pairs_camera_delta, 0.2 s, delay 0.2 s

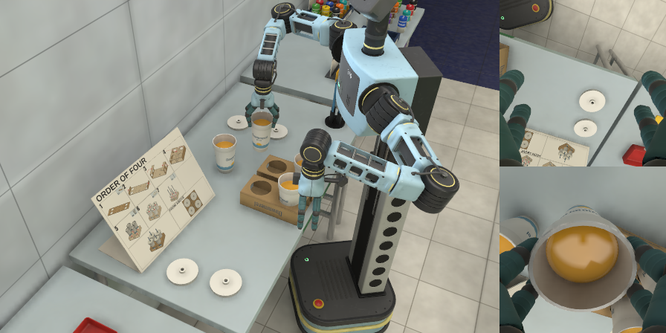R 46 -169 1872, -1 75 66, 100 4 -4, 69, tips 19 -42 130, 19 43 131, -19 42 131, -19 -43 131. L 160 116 1368, -1 75 66, -13 65 -74, 104, tips 19 60 131, 19 -60 131, -19 -60 131, -19 60 131. Base. Camera 1325, 0 -75 -66

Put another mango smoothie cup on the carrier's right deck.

R: position x=+54 y=+41 z=-64 rotation rx=+0.0 ry=-12.1 rz=-11.3 grip=-15 thumb thumb_x=+0 thumb_y=+7 thumb_z=-1 index index_x=+0 index_y=-9 index_z=+0 middle middle_x=+0 middle_y=-9 middle_z=+0 ring ring_x=+0 ring_y=+8 ring_z=+0 | L: position x=+0 y=+0 z=+0 grip=-1 index index_x=+0 index_y=+0 index_z=+0 middle middle_x=+0 middle_y=+0 middle_z=+0 ring ring_x=+0 ring_y=+0 ring_z=+0 | base forward=+0 left=+0 turn_left=+0.0
